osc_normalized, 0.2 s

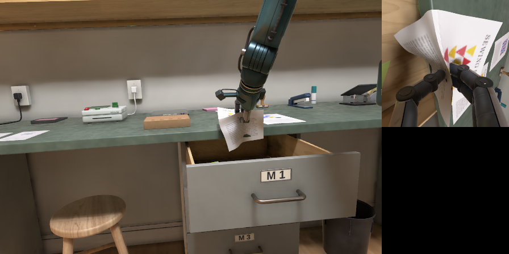R 481 320 224, 70 -1 -72, 72 -1 70, 0, tips 0 -7 121, 10 6 122, -10 7 122. Camera -228 532 336, 98 -8 -18, -9 -99 -5

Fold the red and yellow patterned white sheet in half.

[0.014, -0.001, 0.121, -0.008, 0.151, 0.014, 1.00, 0.000, 0.000, 0.000, 0.000, 0.000, 0.000, 0.000, 0.000, 0.000]
